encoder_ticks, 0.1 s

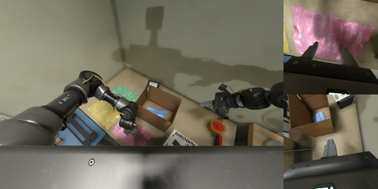R joints 77 87 -94 129 -44 2 68, 388 -364 278, 29 50 -82, 87 -50 0, 0. L joints 69 3 -124 113 -65 -32 -17, 285 78 61, 0 0 -100, -59 -81 0, 78. Torso joints 900. Base. Head 0 56. Camera 121 0 784, 56 0 -83, 0 -100 0
2922,3036,973,3511,1553,2066,2816,0,2834,2082,638,3332,1305,1679,1856,78,900,0,0,2048,2049,2685

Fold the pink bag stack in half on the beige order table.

2923,3036,973,3511,1552,2065,2817,0,2791,2089,623,3269,1348,1659,1785,78,900,0,0,2048,2050,2686
